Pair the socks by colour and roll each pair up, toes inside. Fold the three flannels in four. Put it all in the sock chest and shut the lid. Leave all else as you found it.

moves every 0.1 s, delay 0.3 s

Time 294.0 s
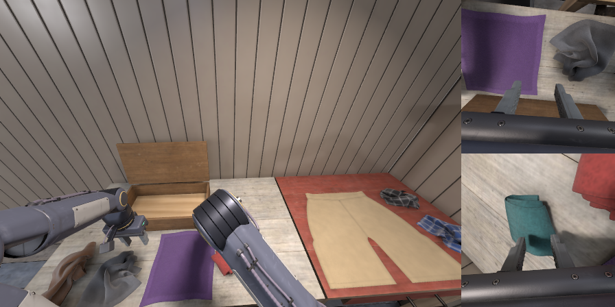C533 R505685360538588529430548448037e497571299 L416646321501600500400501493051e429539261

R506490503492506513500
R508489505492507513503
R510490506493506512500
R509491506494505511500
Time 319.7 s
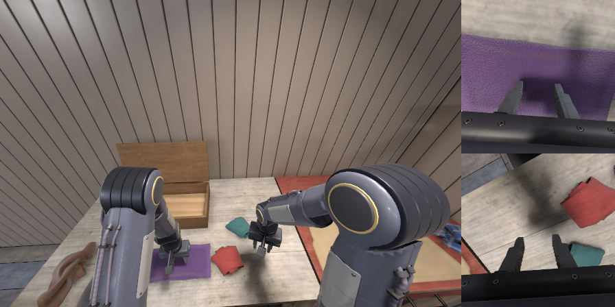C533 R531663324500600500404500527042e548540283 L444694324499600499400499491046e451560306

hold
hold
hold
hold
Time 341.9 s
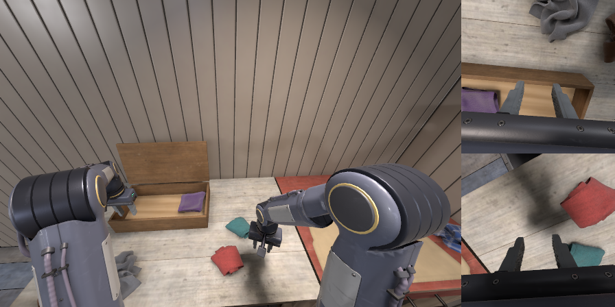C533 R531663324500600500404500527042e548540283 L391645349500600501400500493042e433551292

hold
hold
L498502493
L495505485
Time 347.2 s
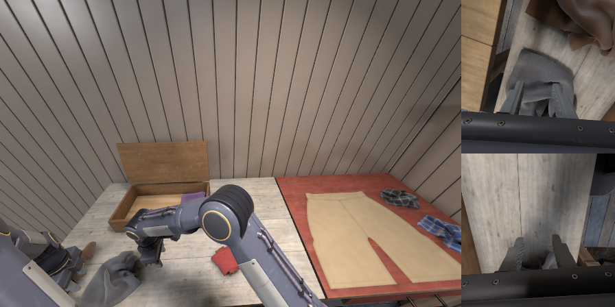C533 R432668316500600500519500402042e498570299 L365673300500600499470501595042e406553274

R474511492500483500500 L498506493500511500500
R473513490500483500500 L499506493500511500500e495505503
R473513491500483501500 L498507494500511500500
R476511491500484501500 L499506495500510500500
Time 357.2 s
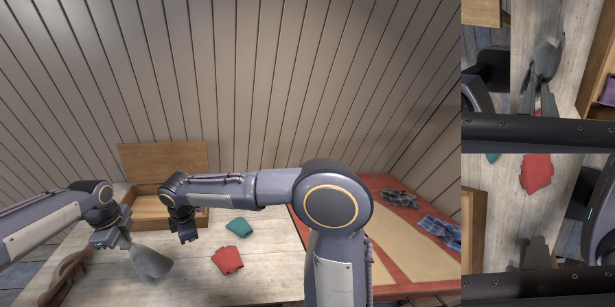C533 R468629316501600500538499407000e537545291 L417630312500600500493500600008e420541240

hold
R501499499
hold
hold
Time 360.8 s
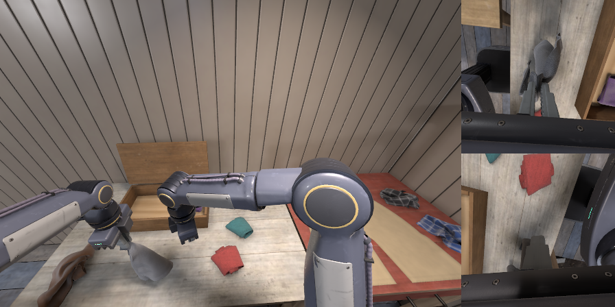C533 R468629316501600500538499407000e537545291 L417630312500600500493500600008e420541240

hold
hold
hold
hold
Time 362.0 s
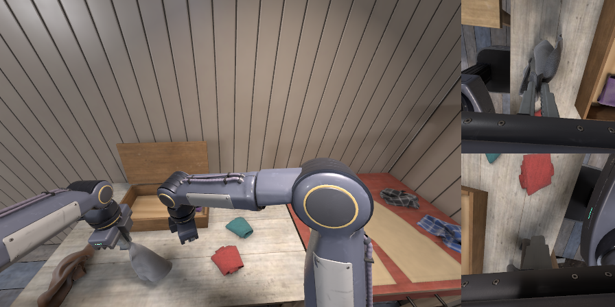C533 R468629316501600500538499407000e537545291 L417630312500600500493500600008e420541240

R501502500499501504506 L502496500500499500500
R501505500498502507510 L502493501500498500500
R502509501497502511500 L502488502500496500500
R501512501497503515514 L502485501500495500500
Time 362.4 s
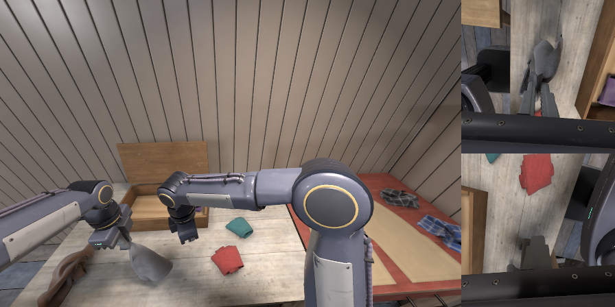C533 R468629316501600500538499407000e537545291 L417630312500600500492500600008e420541240

R501514501496504517500 L502484502500495500500
R500514501496503517507 L502484502500495500500
R500514502496503517500 L502484502500495500500
R500513502496503517506 L502484502500495500500
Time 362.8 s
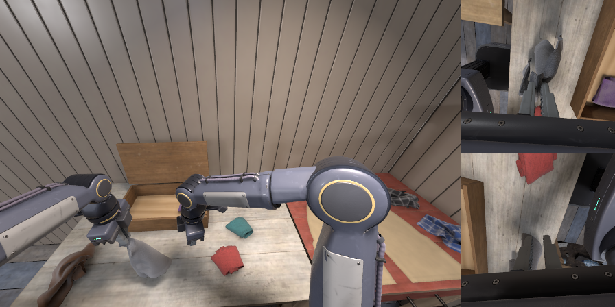C533 R468634317483598496534502406015e543544292 L417625313500600500487500599008e420541239

R501513502496504517500 L502484502500495500500
R501513502496504517506 L502484502500495500500
R501513502496504517500 L502484502500494500500
R501512502496503516506 L502484502500494500500
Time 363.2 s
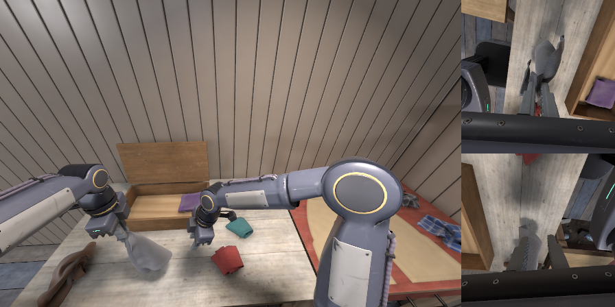C533 R468640318459591491529504404028e552546295 L418618315500600500480500598008e420541238

R501512502496503516500 L502484502500495500500
R501512502496503517507 L502484502500495501500
R501512502496504517500 L501484502500495501500
R502512502495504517506 L501484502500495500500
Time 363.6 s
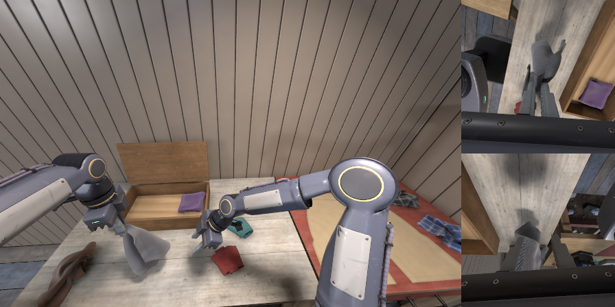C533 R468646319438578489523504403040e562552303 L418611316500600500472500596008e420541238

R502511503496504517500 L501484502500495500500
R502511503496503516505 L502484502500495500500
R502510502496503515500 L502485502500495500500
R501508502497503513500 L501487501500496500500
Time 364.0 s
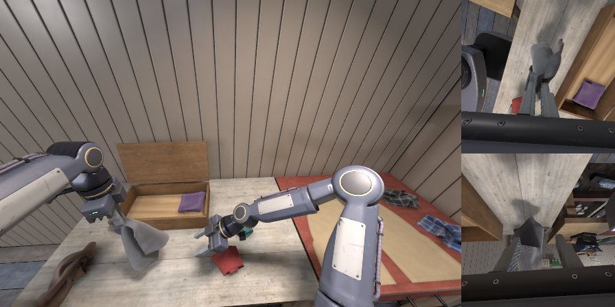C533 R468651321421560488517502401053e577569316 L418605317500600500466500594007e419541239

R501506501498502510500 L500491501500497500500
R501504500499502507500 L500493500500497500500
R501502500499501504500
R500500499499500501503
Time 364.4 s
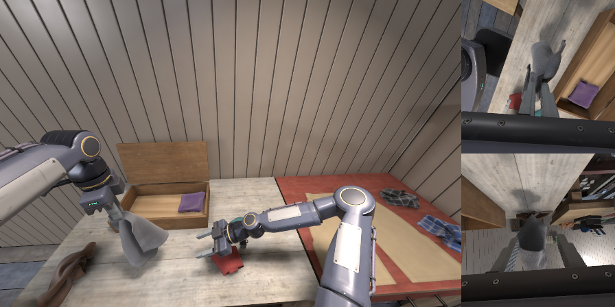C533 R468655322410542489512501401058e591595323 L419599318500600500460500592007e419541240

hold
R500500499
hold
R501500499500500500503
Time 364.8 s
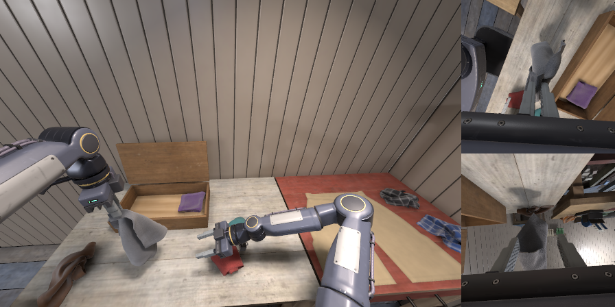C533 R468656322408537490511500401058e595604323 L419598319500600500458500591007e419541240

R500499499
R500499499
hold
hold
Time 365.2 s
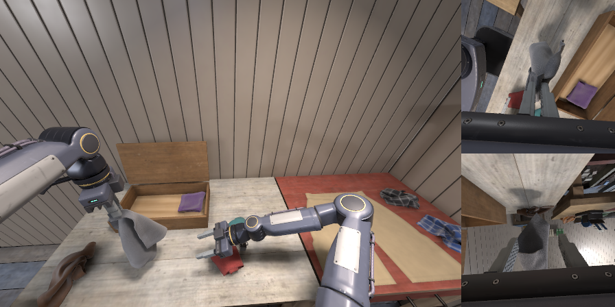C533 R469656322408537490511500401061e595604323 L419598319500600500458500591007e419541240

hold
hold
R499500499
hold
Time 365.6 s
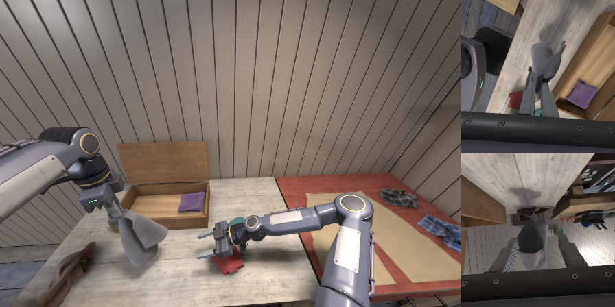C533 R468656322408537490511499401061e595604323 L419598319500600500458500591007e419541240

hold
hold
hold
hold
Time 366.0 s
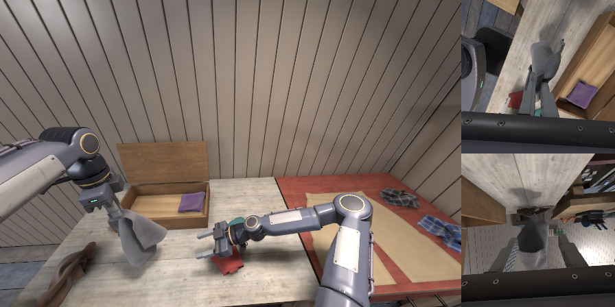C533 R468656322408537490511499401061e594604324 L419598319500600500458500591007e419541240

hold
hold
hold
hold
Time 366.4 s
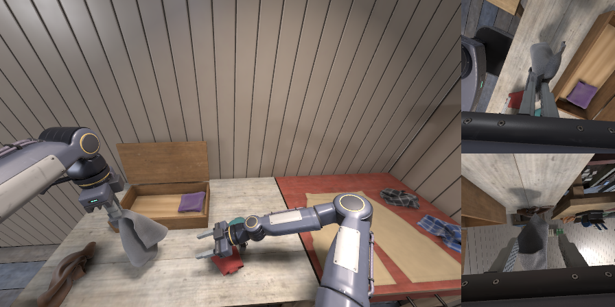C533 R468656322408537490511499401061e594604324 L419598319500600500458500591007e419541240

hold
hold
hold
hold
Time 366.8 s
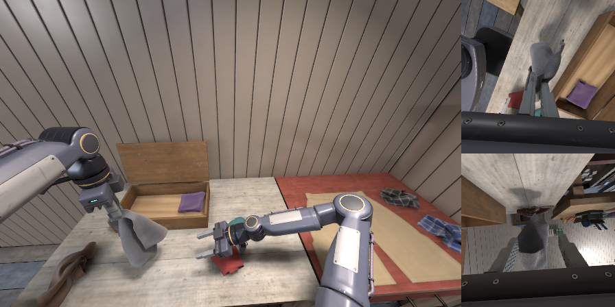C533 R468656322408537490511499401061e594604324 L419598319500600500458500591007e419541240

hold
hold
hold
hold
hold
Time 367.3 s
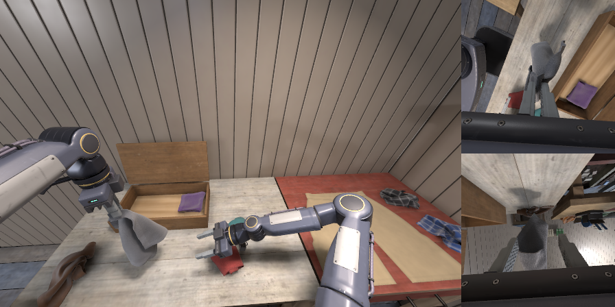C533 R468656322408537490511499401061e594604324 L419598319500600500458500591007e419541240

R506498499501500498500 L503499498500503500500
R512497500501500495497 L508500498500507500500
R519495502501500491500 L514500498501512500500
R524494502501500488500 L517501498501516500500
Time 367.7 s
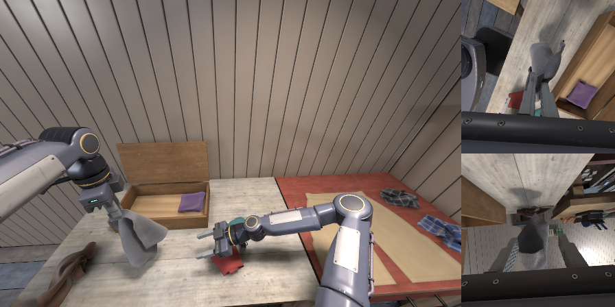C533 R468656322408537490511499401061e594604324 L419598319500600500458500591007e419541240

R526494502502500487500 L519501498500518500500
R527494503502500487496 L520502498500518500500
R526495503502500487500 L520503499500518500500
R526495503501500487500 L520504499500519500500
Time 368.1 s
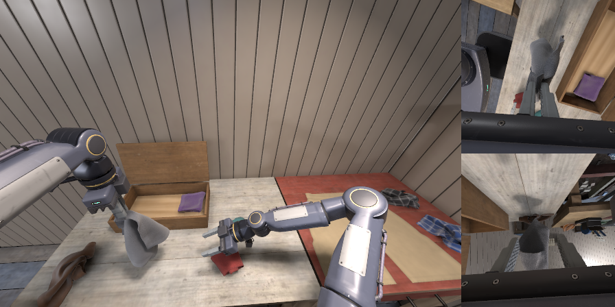C533 R475654323413548490511500401058e595589318 L423599318500600500474500596007e419541240

R525496503501500487500 L520504498500518500500
R525497504502500487497 L520504498500518499500
R525497503502499487500 L520505498500519499500
R524497503501499487500 L520505498501518500500
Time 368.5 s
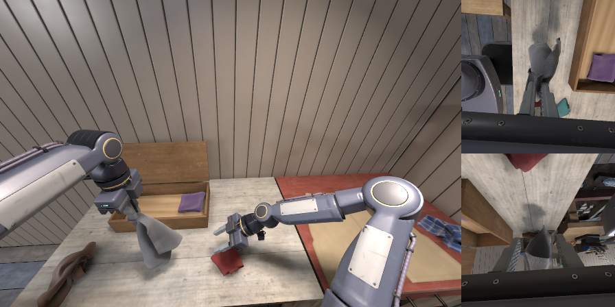C533 R486652325423564492511500401054e592570307 L432600318499600500500500600007e419541241

R524498503501500486500 L521506498501518500500
R524499503502500486497 L522507498500518500500
R526499503502500487500 L523510499500519500500
R527499503502500487500 L525513499500519500500
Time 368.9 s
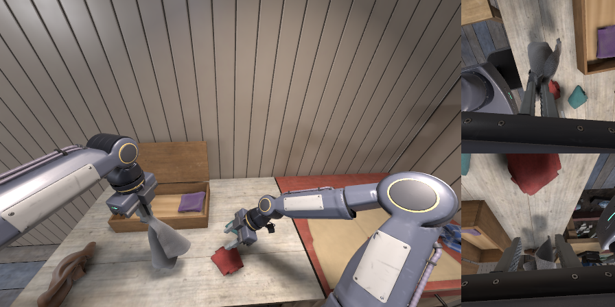C533 R497651327437577493511500401051e587558297 L440602318500600500526500596007e419541242

R527500503501500487500 L526515499500518500500
R526500503501500487500 L527517498500518500500
R525499504502500487500 L525519499500518499500
R522499503502500487496 L522520498500517499500
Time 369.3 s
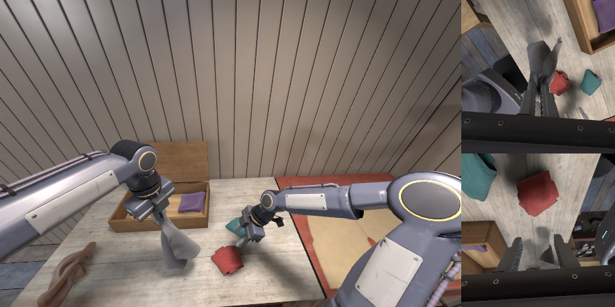C533 R508651328453588495511501401048e582551290 L450607318500600500551500586007e420540246

R519500503502500486500 L519520498500518500500
R514500503501500487500 L514520499501517500500
R509500503501500489500 L507521499501514500500
R504501502501500491500 L500520498500510500500
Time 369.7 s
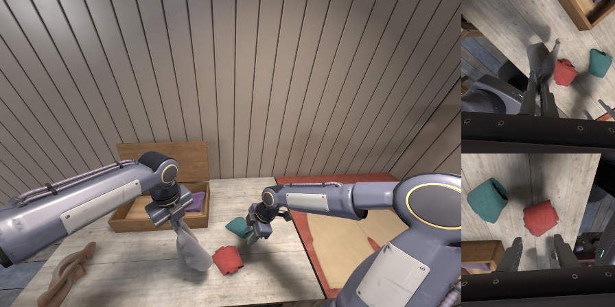C533 R518651330471596497511501401048e579548286 L461615318500600500572500570007e422540251

R502502502501500493500 L494521497500506500500
R500503503501500495500 L489521497500503499500
R500505504501500495500 L484523497500503500500
R499506503500500496500 L482521498
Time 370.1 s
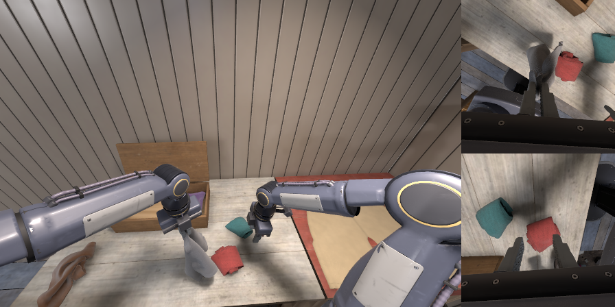C533 R523651332487599499511500401044e575547287 L464624317500600500585500553007e423540256

R500504502 L488513498500501500500
R500501500501500499500 L496504498
hold
R500499499500500500500
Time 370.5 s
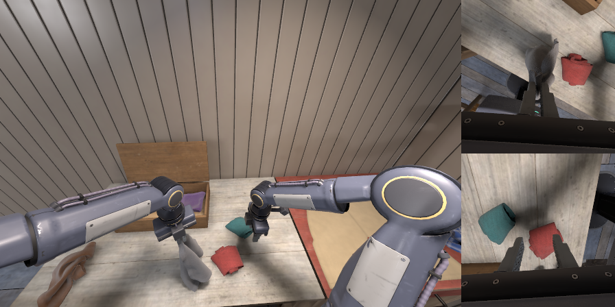C533 R523653333494600500511500401044e573548291 L458634317500600500587500550007e423540256

hold
hold
hold
R499502500501500498500 L491508498500502500500
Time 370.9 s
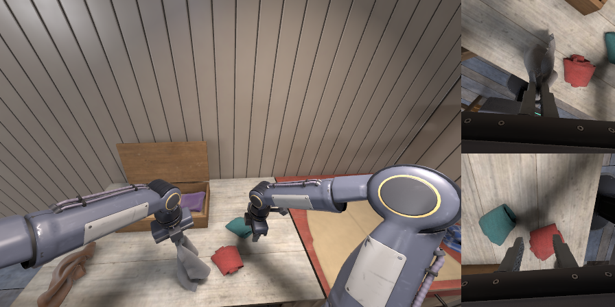C533 R523654334495600500511501401044e572548292 L457635316500600500587500550007e422540256

R499505502501500496500 L483518498
R498507503500500496500 L479523498500502500500
R497506503500500498500 L481521498501502500500
R496505502 L481520497
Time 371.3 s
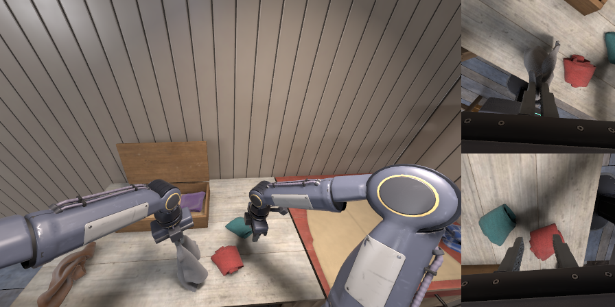C533 R523654334496600500511501401044e572548292 L456636316500600500587500549007e422540256

R493505502 L482519497
R490505502 L482519498e502500508
R488505501 L481520498
R486506501 L481519498
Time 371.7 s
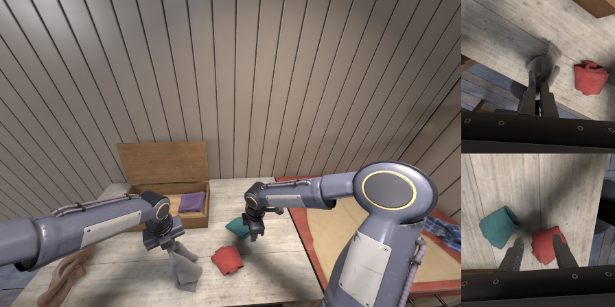C533 R522657335499600500511500401044e569549296 L448646316500600500588499547007e422541258

R484506501 L481519497
R483505501 L481519497
R483505500 L480519498
R483505500 L480518498
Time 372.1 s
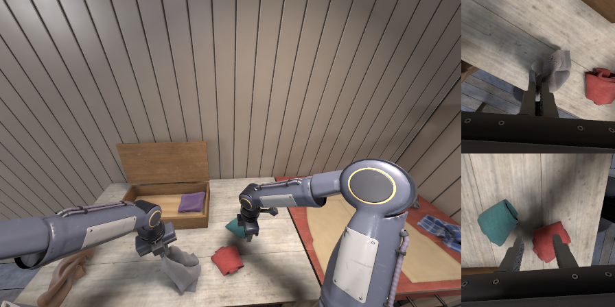C533 R517660337499600500511500401044e566551300 L440654315500600500588499547007e422541261

R483505500 L480518498
R483505501 L480518497
R483506500 L480518497
R483506500 L480517498500499501500
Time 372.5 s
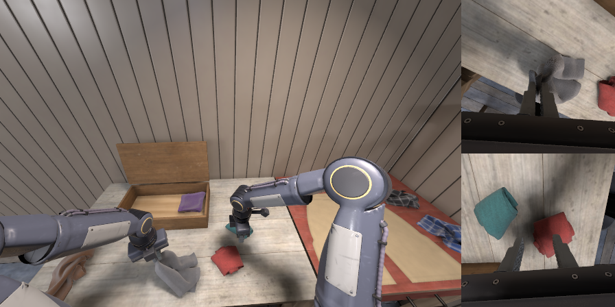C533 R509662337499600500511500401044e560553305 L431663315500600500588499547007e420543266

R483505500 L480517498
R483505500 L480517498
R482505500 L479517498
R483506500 L480516498500499500500
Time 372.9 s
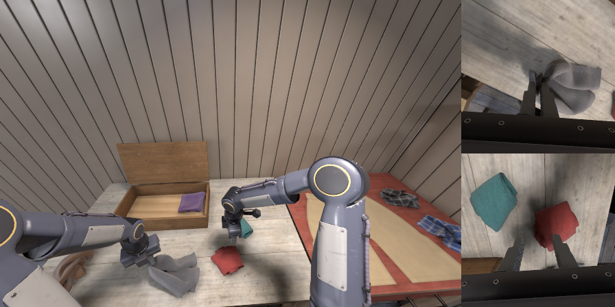C533 R502665338499600500511500401044e555555308 L422671314500600500588500548007e418546272

R482506500500500500500 L480517497
R481506500 L479517497
R481505500 L479516498
R483505499 L481514498500499500500
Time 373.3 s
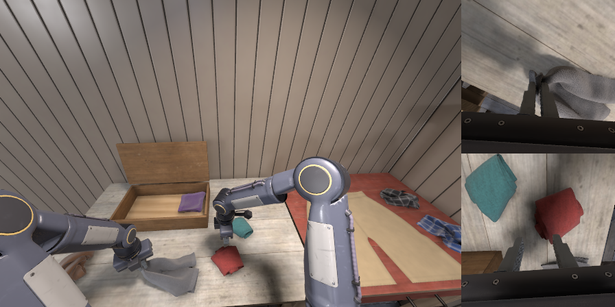C533 R494667338500600500511500401044e549558312 L414678313500600500587500549007e414550278

R485504499 L484512498
R488503499 L488509498e489509502
R493502499 L492506499501500501500e492506501
R497501499 L496502499
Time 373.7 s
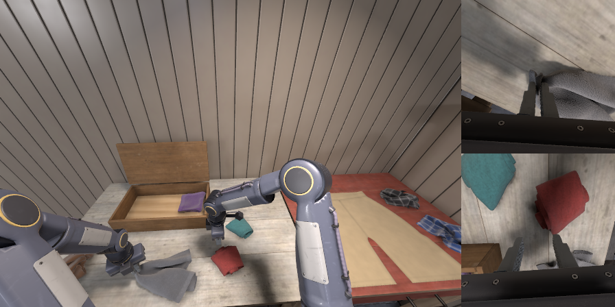C533 R486670338500600500511500401044e542561314 L405685312500600500587500550007e408555281

hold
hold
R501499499
hold
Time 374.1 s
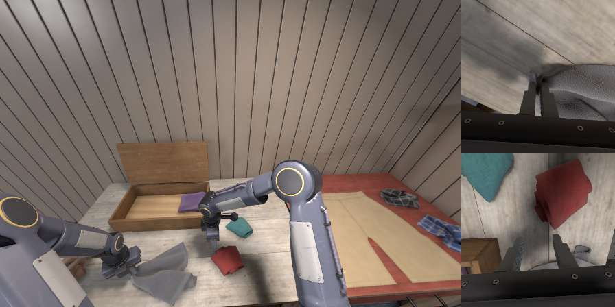C533 R482671338500600500511500401044e539563315 L401689312500600500586500550007e405557282

hold
hold
L501499500
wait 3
R493501499500498500500
R483503499500495500497
R472506499500491500500
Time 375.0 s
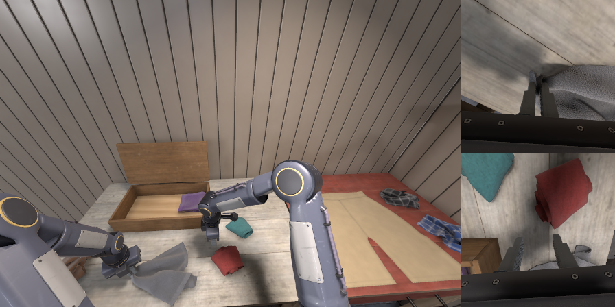C533 R482671338500600500511500401044e539563315 L401688312500600500586500550007e405557282

R464509499500489500500
R463511498500488500500
R465511498501488500500
R469512499501488500500
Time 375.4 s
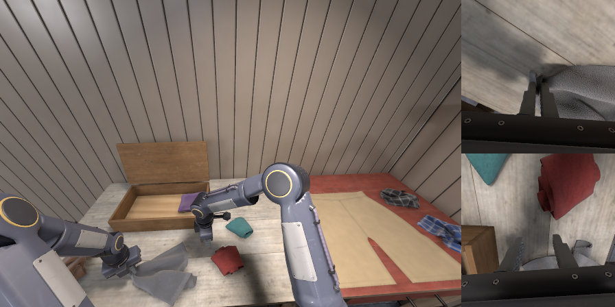C533 R473673338500600500520500402044e534566317 L401688312500600500586500550007e405557282

R471513499500488501500
R473514499500487501500
R476515499500488500500
R478516500501490500500
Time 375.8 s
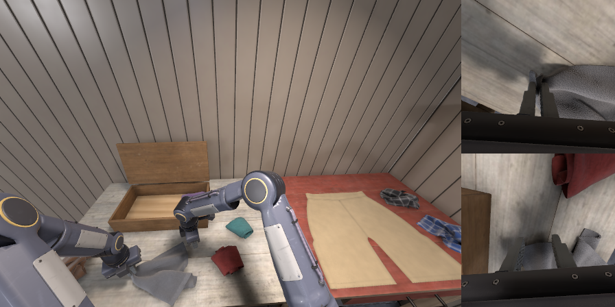C533 R459678338501600500537500407041e522574319 L401688312500600501586500550007e405557282

R480517500501492500500
R483518499500493501500
R485519499500494501500
R491518500500495501500
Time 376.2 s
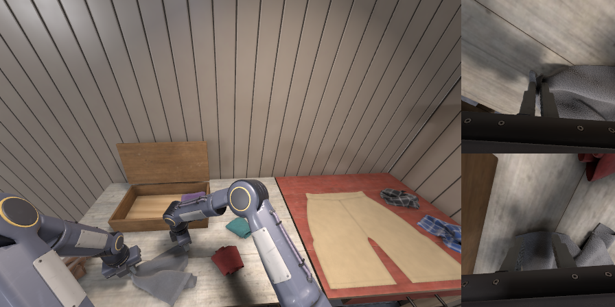C533 R448685338501600500552500414041e513583321 L401688312500600501586500550007e405557282

R496516500500497500500
R500512500
R501509499
R501506499
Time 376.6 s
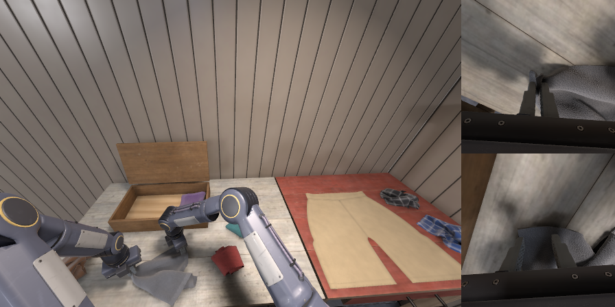C533 R443693338500600500559500419041e507591321 L401688312500600501586500550007e405557282

R501504499
R501501499501500500497
R501500499
hold
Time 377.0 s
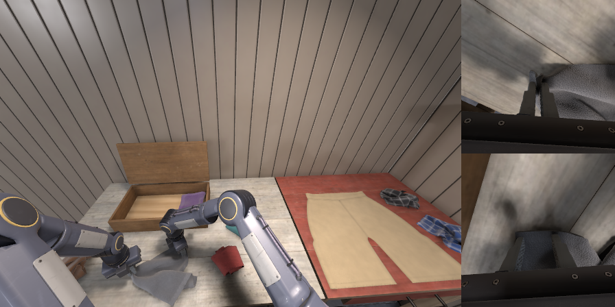C533 R443697338500600500559500419041e505594321 L401688312500600501586500550007e405557282

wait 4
R501501499
R501501499500500500503
R501501499
R501502499
hold
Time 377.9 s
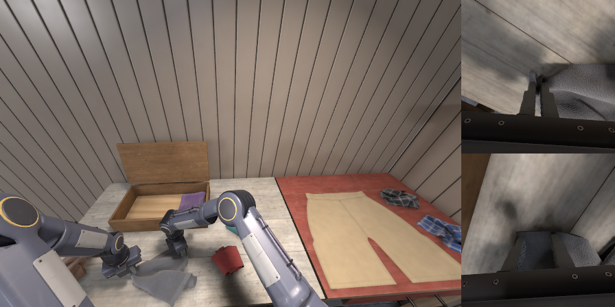C533 R442697338501600501559500419038e505594321 L401688312500600500586500550007e405557282

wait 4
R502501498500500500492
R503502497
R504502496500500500490
R504501496500500500492
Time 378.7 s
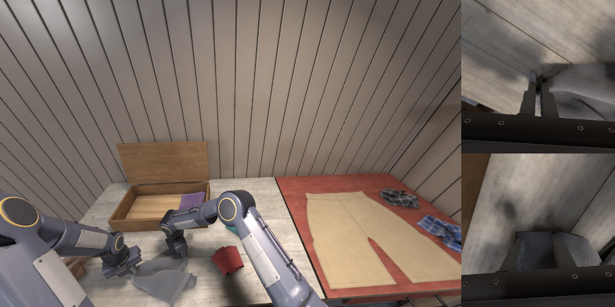C533 R442697338500600501559500419041e505595321 L401688312500600500586500550007e405557282

R505502496499500500490
R505502495
R505502495500500500493
R504502495
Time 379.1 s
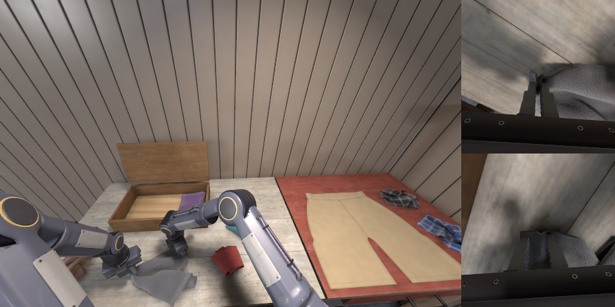C533 R443697337500600501559500419021e505594321 L401688312500600500586500550007e405557282

R504502496500500500493
R504502495500500500493
R504502496
hold
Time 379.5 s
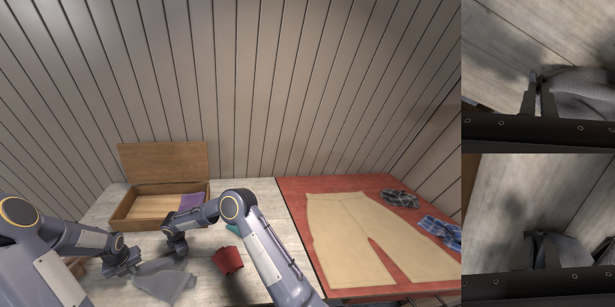C533 R444697336500600500559500419009e506593321 L401688312500600501586500550007e405557282

hold
hold
R503498498499500499500 L501496499
R503494498499501499500 L501492499500501500500
R502486498500502500500 L502487500
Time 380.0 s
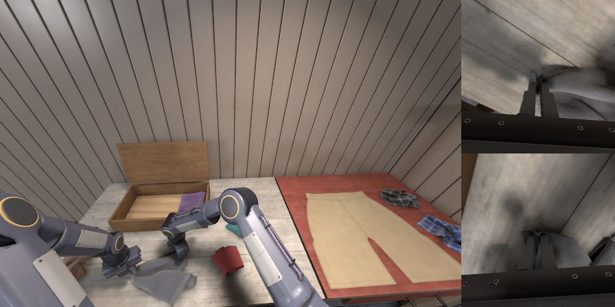C533 R445697335499600501559501419007e507592321 L401688312500600500586500550007e405557282

R502480497500503500500 L502483500499502500500
R502476496500504499500 L503480499
R503475496499504499500 L503479499500502500500
R504474495499505500500 L504478500500503500500
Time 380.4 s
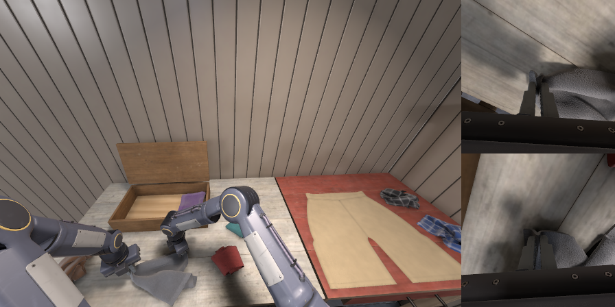C533 R445694334500600500557500418006e507590321 L401685313500600500587500550007e406555280

R505473494500507500500 L504476500500504500500
R506472493500508500500 L505475501500504500500
R508471491500508500500 L506473500500504500500
R510470491500508500500 L507472500500505500500
